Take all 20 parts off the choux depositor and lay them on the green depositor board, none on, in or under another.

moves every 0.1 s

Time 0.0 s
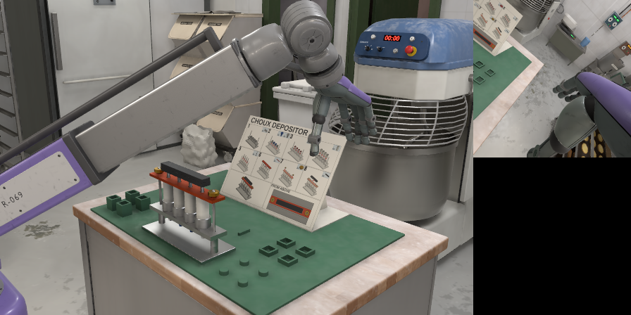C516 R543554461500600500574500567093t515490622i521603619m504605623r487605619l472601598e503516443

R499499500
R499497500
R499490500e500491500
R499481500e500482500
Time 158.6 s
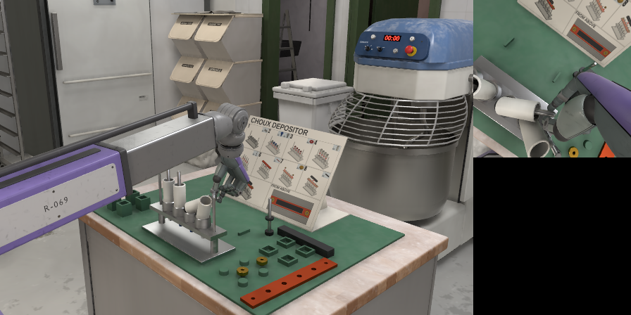C516 R487618555453585477559550563000t515538622i516563622m506536587r492531578l482533570e481565527

Rt500504500i500495499
Rt500504500i499500500
Rt501503498i500499500r500500499
Rt501507496i501494499m500498496r500499496l501499497
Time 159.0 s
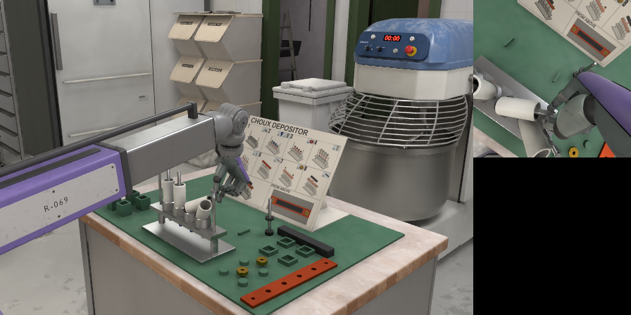C516 R487618555453585477559550563000t515539622i516562622m506537587r492531578l482532570e481565527

Rt501508496i501491498
Rm500498496r500499496l502499496
Rt501510497i502490498m500498496r500499496l502500496
Rm500498496r500499496l502500496
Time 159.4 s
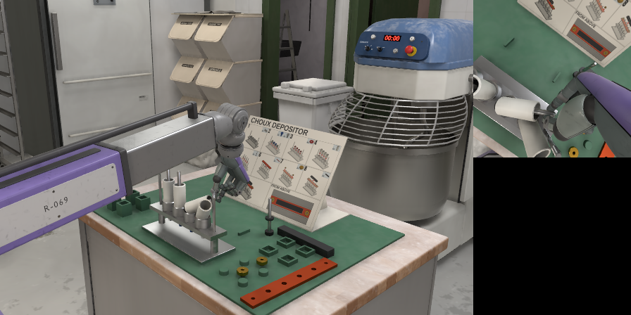C516 R487618555453585477559550563000t515540622i516560622m506535583r492530573l483531564e481565527

Rt501511497m500498496r500499496l501499496
Rt501512496i501492498m501499496r500499496l500499496
Rm501499496r500499496l500499496
Rt501512495m500499496r500499496
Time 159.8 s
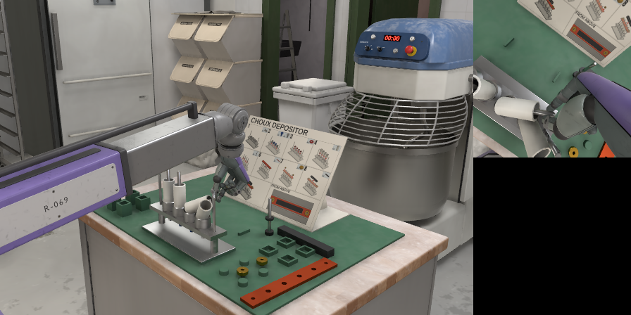C516 R487618555453585477559550563000t515539622i517559622m507534580r492529569l483530559e481565527

Rm500499496r500499496l501500498
Rm500499496r500500496
Rm500499496l500501499
Rm500499496
Rm500499496r500500497
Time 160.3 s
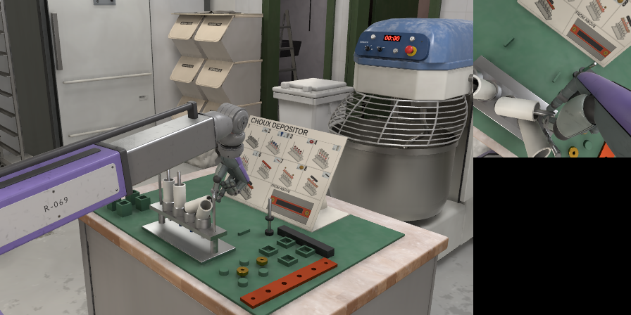C516 R487618555453585477559550563000t515540622i517560622m506533574r492528565l483531557e481565527

Rm501499496
hold
Rt501508497i500494499m500500498
Rt500503499i500498500m499500501r500501500
R500499499t500499500i500501500r500500501
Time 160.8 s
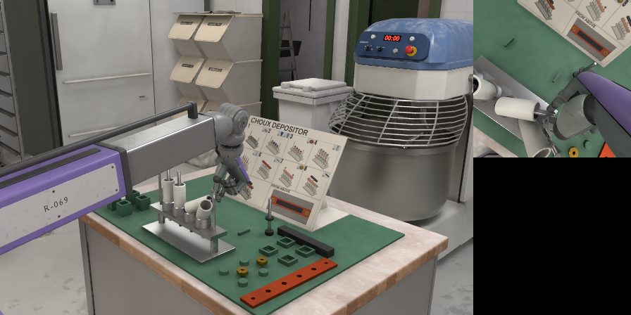C516 R487618555453585477559550563000t515539622i516560622m507532571r492528564l483531557e481565527

hold
Rt500499500
Ri500501500r500500499
Rt501497500i500503501
Rt501496500i500504501
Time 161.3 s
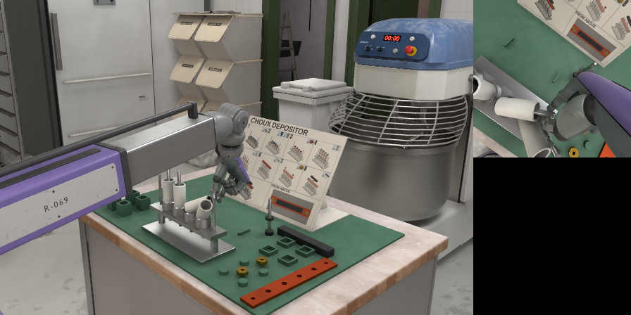C516 R487618556453585477559550563000t515537622i516562622m506532572r492528565l483531557e481565527

Rt500497500
Rt500497500i499500500m500501503r500500503l500500503
Rm500502507r499501506l500500504
Ri500498500m500501505l500500509
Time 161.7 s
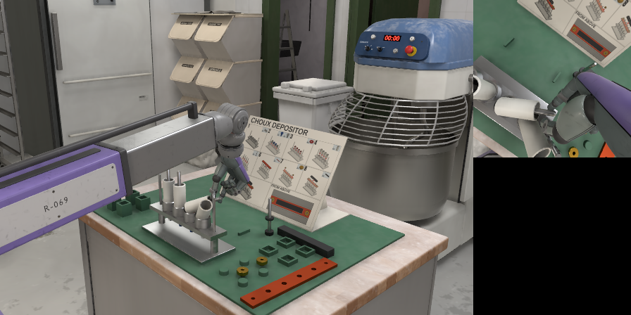C516 R487618556453585477559550563001t515533622i516564623m506533575r492529568l483531559e481565527

R500499499m500501503
Ri500499500m500501503r500501503l500501506
R501498499m500501506r500501503l500501502
R503494500m500501505l500501502
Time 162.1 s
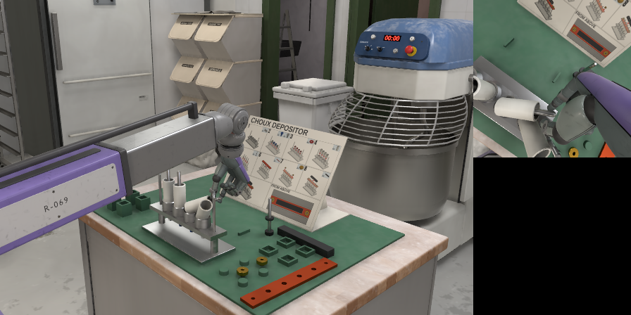C516 R488618556453585477559550563001t515533622i516563622m506534581r492530574l482531566e481565527

R506488501
R507483501501499500500
R507480500503498498500m500501502r500500501l500500502
R504474495507496495500r500501502
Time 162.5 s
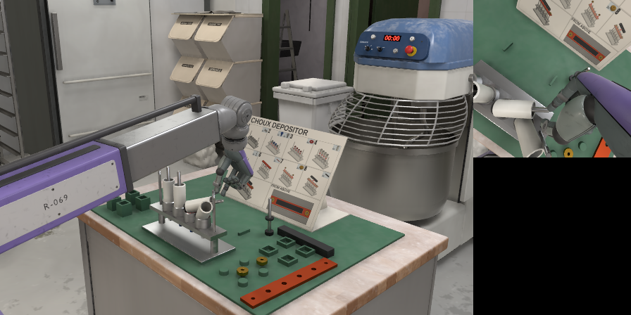C516 R490613557454586478559549565001t515533622i516563622m506535584r492530576l482532567e483560528

R500470490510493492500m500501502l500501502
R498471486513491491500m500501502l500501502
R497477484514491490500l500501502
R497485483514491490500
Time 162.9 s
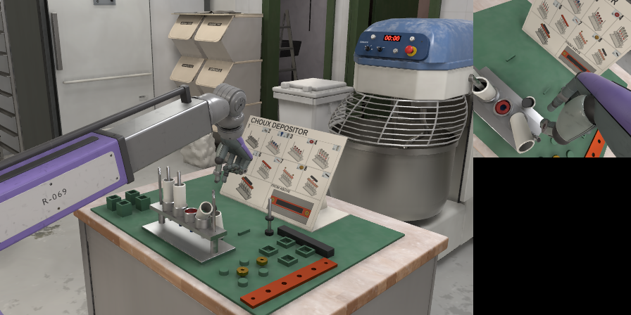C516 R490603553466593488556530577002t515533622i516563622m506536586r492531577l482532569e478553517

R495492483514490490500
R494498483514490490500l500500501
R494500482514491490500
R495501482514491490500
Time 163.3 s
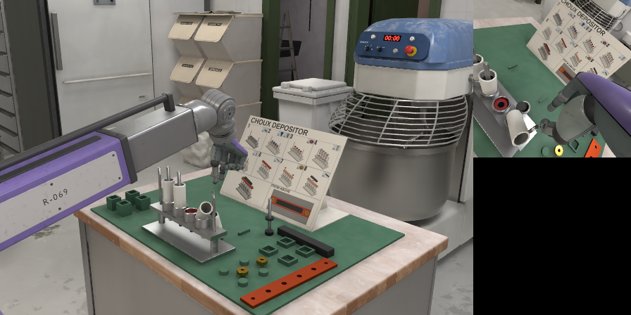C516 R489601547481598502548508588002t515533622i516563622m506536587r492532578l482532570e471555502

R495502482515490489500
R494502482515490489500
R494502483514491490500
R495502483514491491500
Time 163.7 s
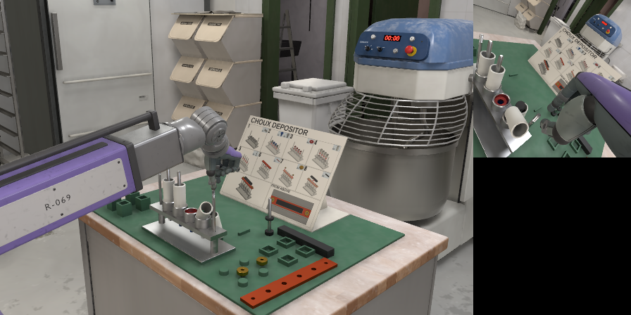C516 R487602541494598520535484592002t515533622i516563622m506536587r492532578l482532570e465562488

R495503483514490490500
R495503482514490490500
R495503483514490490500
R495505485514490490500
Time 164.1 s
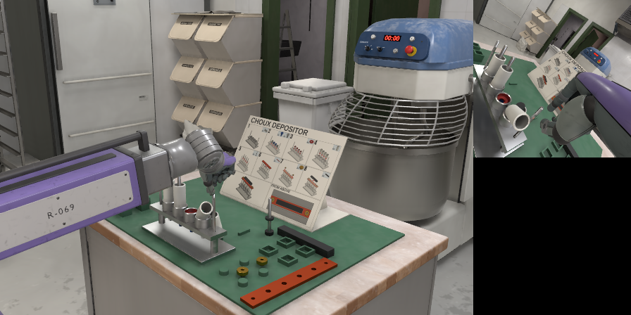C516 R485603536504593537518462591002t515533622i516563622m506536587r492532578l482532570e462570475

R496507487514490490500
R496511490514490490500
R496514493514490490500
R496517496514491490500
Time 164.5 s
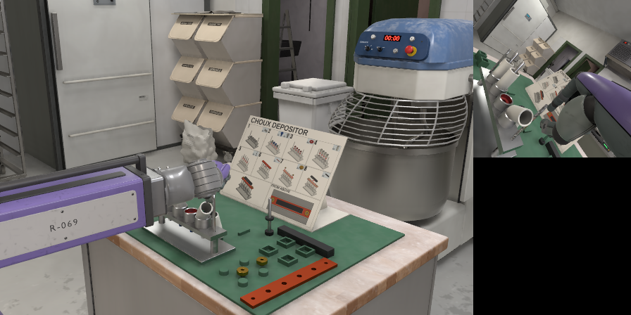C516 R484607533510583555500445583002t515533622i516563622m506536587r492532578l482532570e462581467

R496517497514491490500
R496517499512492491500
R497517502510493493500
R497515505506496496500
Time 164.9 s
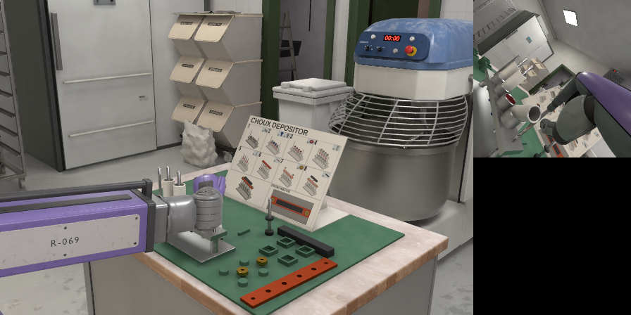C516 R482614533513571569484433572002t515533622i516563622m506536587r492532578l482532570e463593465

R497512507503498498500
R498507505
hold
hold
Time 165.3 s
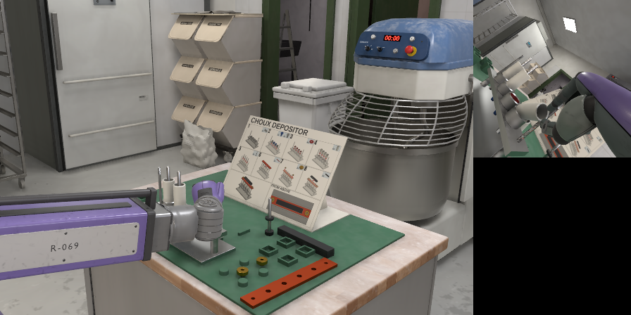C516 R482617535513569571481431570002t515533622i516563622m506536587r492532578l482532570e464597466

hold
R499503499503499501500
R499506500507499502500
R500509500509500503500
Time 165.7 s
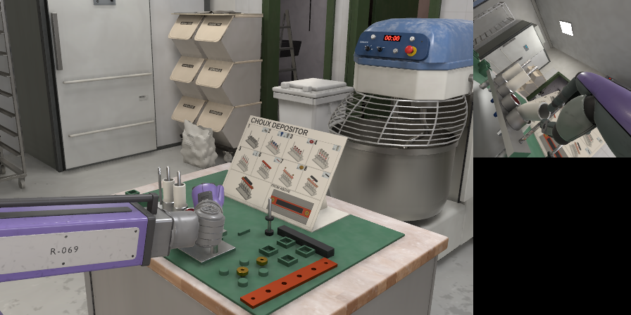C516 R481619536512565575482427566002t515533622i516563622m506536587r492532578l482532570e464599466

R500509500509500503500
R500507501506500502500
R499506503503500501500
R498504504
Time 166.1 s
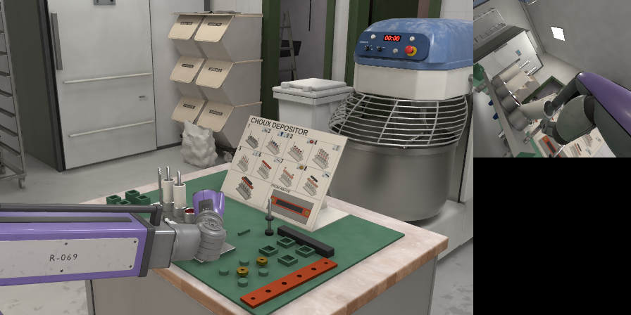C516 R481621537510559580484422560002t515533622i516563622m506536587r492532578l482532570e464606466

R498504505
R498504505
R499504504
R499502502
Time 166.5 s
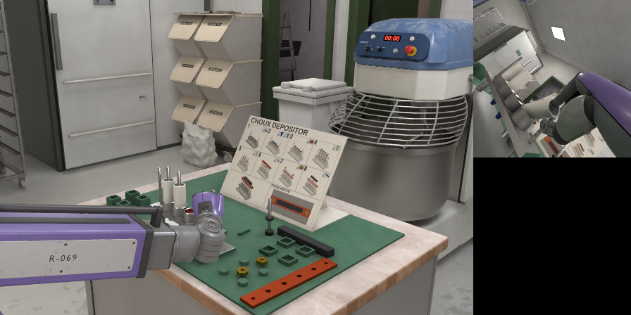C516 R481623539510560580484422560002t515533622i516563622m506536587r492532578l482532570e464608468

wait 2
Rt500502500i500498500
Rt500505500i501495499
Rt500505500
Rt500505500
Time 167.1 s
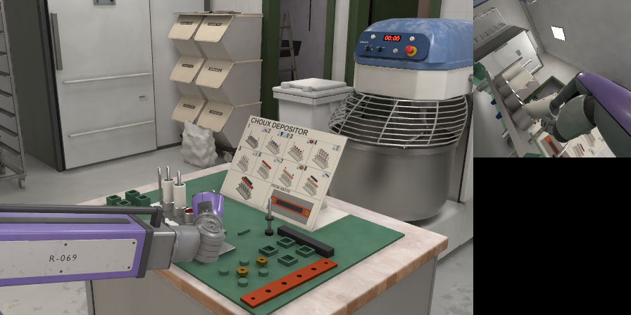C516 R481623539510560580484422560000t515536622i516559622m506536587r492532578l482532570e464608468

Rt500505500i500499500
Rt500505500
Rt500505500i500499500
Ri500496499
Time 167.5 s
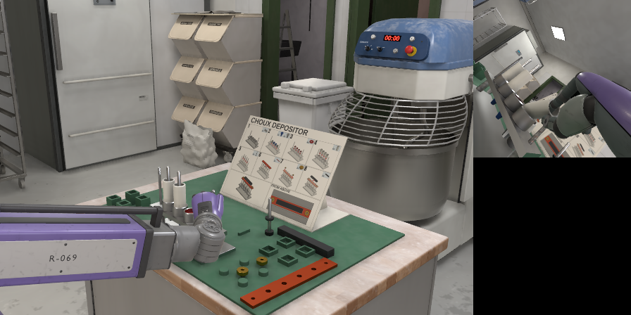C516 R481623539510560580484422560000t516540623i516558621m506537587r492532578l482532570e464608468

hold
Ri500499500
Rt500510496i501496499m500499498l501500500
Rt501515493i502490497m500498496r500499496l501499497
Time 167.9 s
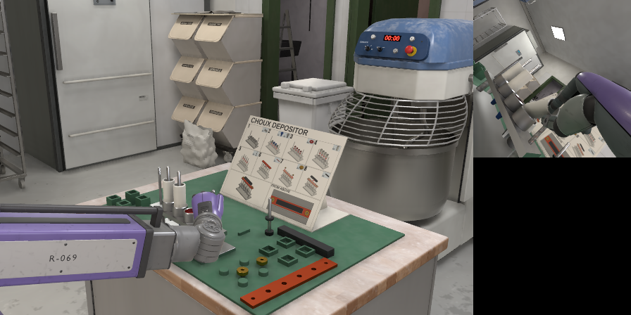C516 R481623539510560580484422560000t516540623i517556621m506537587r492532578l482532570e464608468

Rt501518491i502486495m500498496l502499496
Rm500498496r500499496
Rt502517493i502487495m500498496r500499496l502500496
Rm500498496r500499496l501499496
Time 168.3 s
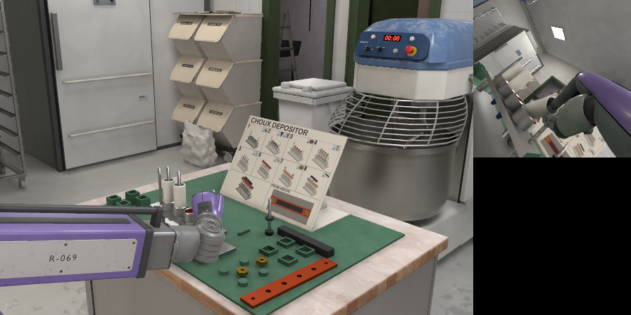C516 R481623539510560580484422560000t515542622i517554621m506537585r492530573l483531565e464608468

Rm501498496r500499496l501499496
Rm501498496r500499496l501499496
Rr500499496l501500497
Rm500498496r500499496l500500497
Rr500499496
hold
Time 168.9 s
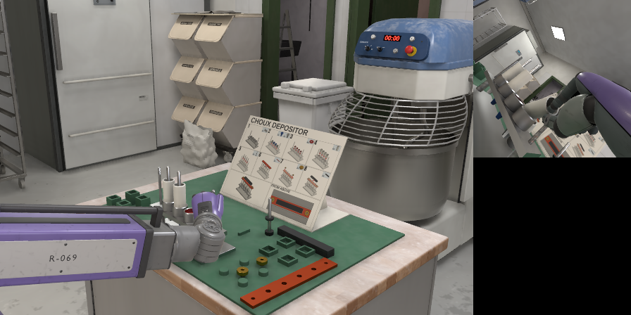C516 R481623539510560580484422560000t515542622i517554620m506536582r492528566l483530558e464608468

Rm500498496r499500497l500501499
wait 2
R500496498m501499496r500501498
R500493497
R500491496
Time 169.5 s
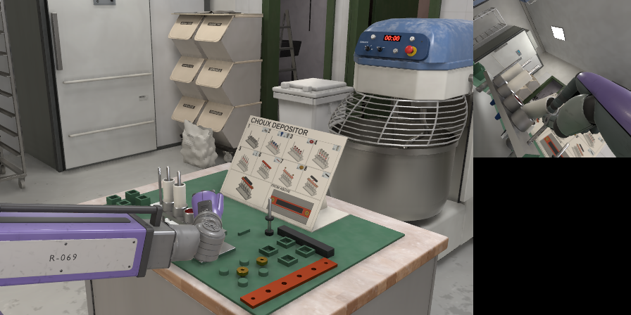C516 R481622539510560580484422560000t515542622i517554621m507536580r492529564l483531557e464607468

R500491496499500500500t503517493m500499496
R499491497494501500500
R498490499489502500500
R498488499485503500500m500499496
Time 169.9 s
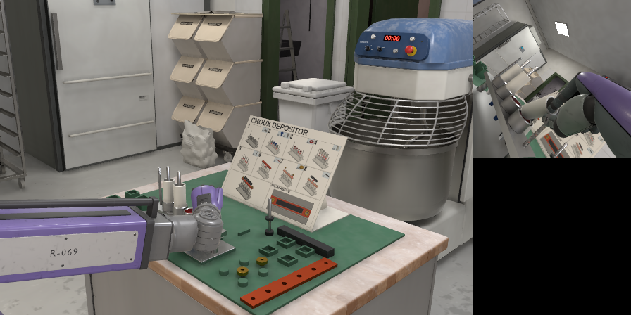C516 R480620538511564576484425565000t515542622i517555621m506535577r492529564l483531557e463601468

R498487499483503500500
R498487499481504500500
R498488499481504500500m500499497
R498489499481504499500
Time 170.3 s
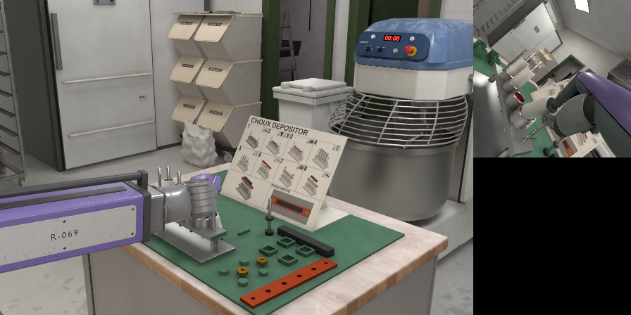C516 R480615537514582556488446583000t515543622i517555621m506535574r492529564l483531557e460587471

R499491499481504499500
R498492499481504500500m501499498
R499493499481504500500
R499493499481503500500
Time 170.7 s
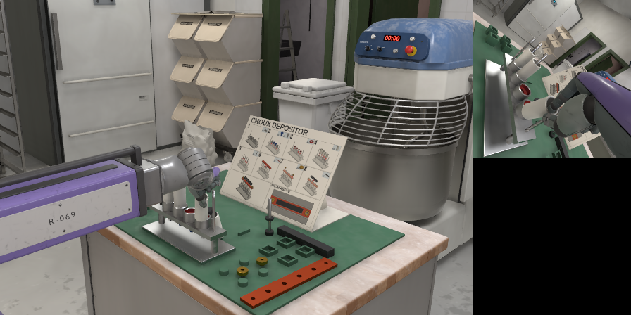C516 R479613536516592535492466594000t515543622i517555621m507534572r492529564l483531557e458575477

R500494499481503499500m500499498
R499494499480504500500
R500494498481504500500
R503494496484503500500
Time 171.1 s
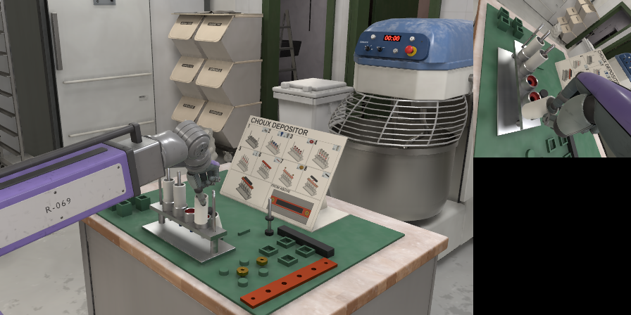C516 R479611535517598506498494600000t515543622i517555621m507533571r492529564l483531557e457566487

R508496492487502499500
R515497486491502500500
R521499481495501500500
R522499480
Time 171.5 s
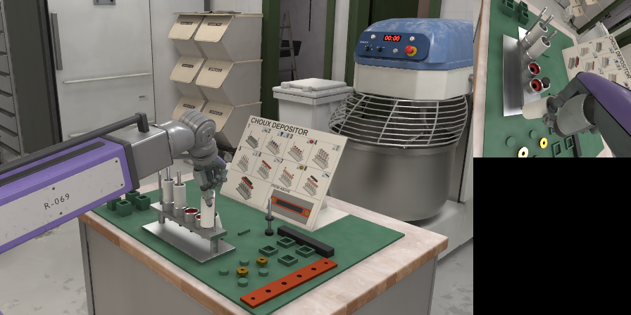C516 R484610530517598492501508600000t515543622i517555621m507533571r492529564l483531557e462562489

R518499484499500500500
R510499490
R504499496499500500500
hold
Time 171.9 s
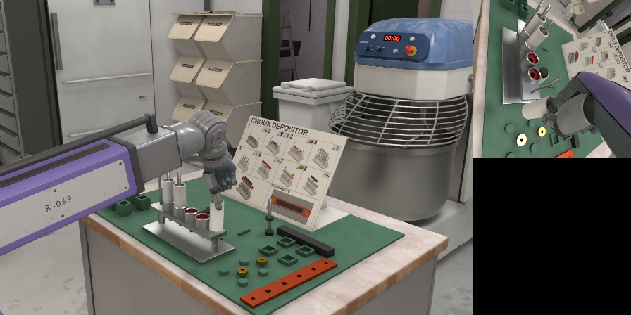C516 R489610526516598491500509600000t515543622i517555621m507533571r492529564l483531557e466562486

hold
hold
R507500502500502499500t504516493
R516500506500505499500
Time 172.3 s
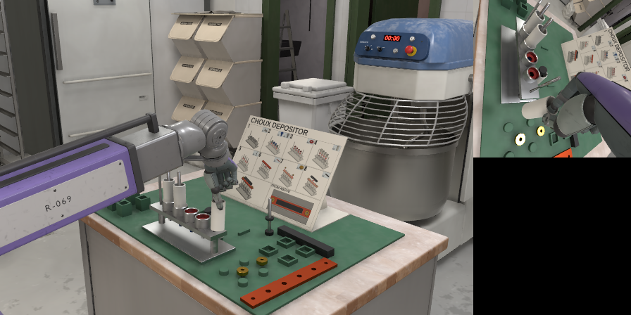C516 R491611527517598490502509600000t516543622i517555621m507533571r492529564l483531557e466562486

R529501511501509499500
R540501516501512499500
R547502519501515498500
R551502521502516498500
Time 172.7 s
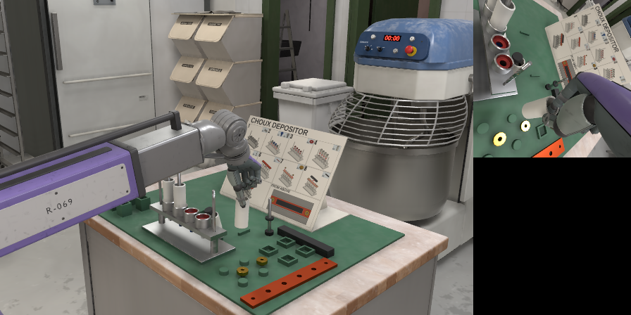C516 R506612533516598488519509598000t516542622i517555621m507533571r492529564l483531557e476563493

R552503521502516498500
R552505520502515497500
R546511518502514497500
R538518515501511498500
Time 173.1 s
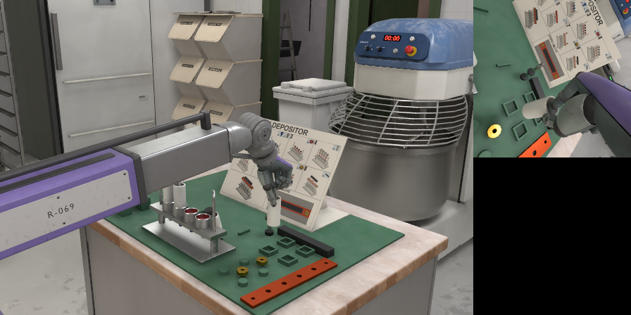C516 R526615541516598487538506592000t516542622i517555621m507533571r492529564l483531557e490565503

R526527510501507498500
R517534506501504498500
R509535503
R505532501
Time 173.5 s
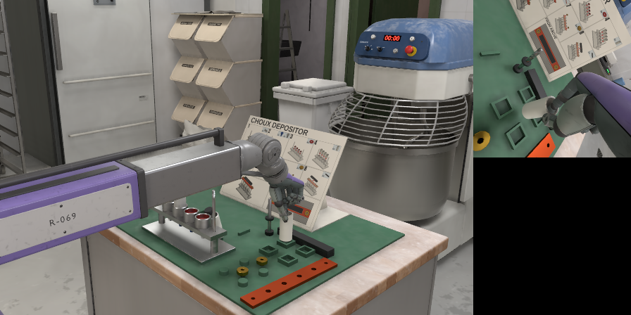C516 R532628544516598487543505590000t516542622i517555621m507533571r492529564l483531557e496576507

R502525500
R501518499
R500514499
R500512499
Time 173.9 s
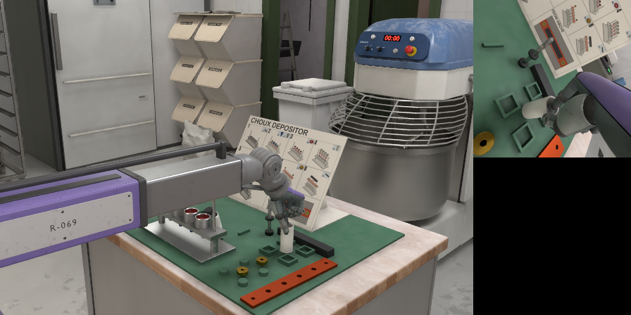C516 R533636544517598487543505590000t516542622i517555621m507533571r492529564l483531557e497584507

R499507499
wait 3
Rt503512495i502489496r500500499
R499499499t501504499i500496499m500500499
Rt500499500i500501500m500500501r499500500
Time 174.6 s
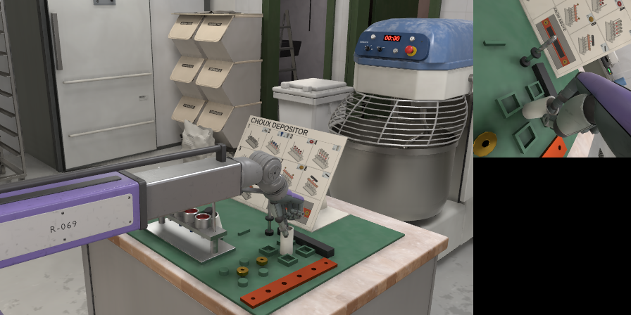C516 R533638544517598487543505590000t515542623i517556621m507533571r492529564l483531557e497586507

R499499500m500500501r499500500
R499499500i500501500m500500499r500500499
R499497499t501500499m500500499r500500499
R499492499t500497499i499503500
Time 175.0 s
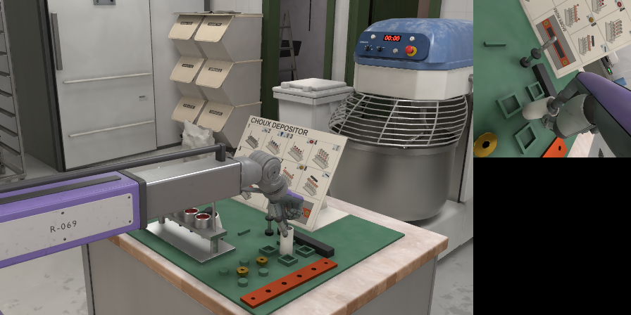C516 R533637544517598487543505590000t516540622i517557621m507533571r492529564l483531557e496585508

R499486499t500492499i499507501m500500505r500500503l500500504
R498482499500499501500i499507501m500501510r500501506
R497480499500498502500t500498500i500501500m500502511l500500509
R493477500500493504500t500498500i500502500m499502508l500500505
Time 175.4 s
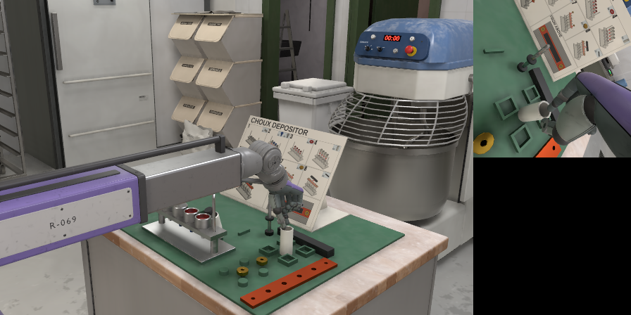C516 R532631544516598487541505591000t515534622i516562622m507535581r492530570l482531563e497580508

R488476500500488507500t500495500i500505500m499502506r500501503l500500506
R485475501500485508500t499491500i499509501r499501503l501500505
R483475501500483509500t499490501i499510501r499501503
R482476502500483510500t500493500i500506500m500500501r499501503l500501502
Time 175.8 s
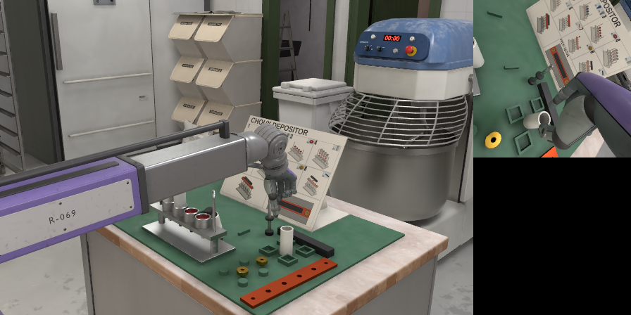C516 R525621545508599489521509597015t514525622i515572623m506536586r491531575l482530568e499571507

R481478503500483510500i500502500r500501502l500501502
R479483505500483510500r500500502
R476486506500483510500l501501502
R473491508500483511500r500500501
